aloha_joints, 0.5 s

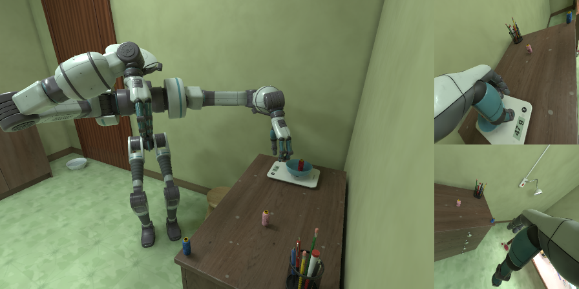R joints 137 29 -67 117 -106 108 -100, 643 15 327, 0 0 -100, 100 0 0, 119, tips 21 -14 152, 30 130 154, 6 130 155. L joints 11 84 36 111 77 -67 19, 650 570 120, 0 1 -100, -100 0 0, 40, tips 21 -27 153, 30 -88 154, 6 -88 155. Torso joints 280. Camera 1491 25 610, -87 26 -41, 29 96 -1
[0.191, 1.467, 0.635, 1.941, 1.344, -1.174, 0.335, 0.34, 0.021, -0.027, 0.153, 0.030, -0.088, 0.154, 0.006, -0.088, 0.155, 2.394, 0.510, -1.166, 2.042, -1.858, 1.891, -1.738, 1.00, 0.021, -0.014, 0.152, 0.030, 0.130, 0.154, 0.006, 0.130, 0.155, 0.280]

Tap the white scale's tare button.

[0.166, 1.439, 0.592, 1.976, 1.289, -1.120, 0.367, 0.34, 0.022, -0.028, 0.153, 0.030, -0.089, 0.154, 0.006, -0.088, 0.155, 2.395, 0.510, -1.165, 2.042, -1.858, 1.891, -1.737, 1.00, 0.021, -0.014, 0.152, 0.030, 0.130, 0.154, 0.006, 0.130, 0.155, 0.280]
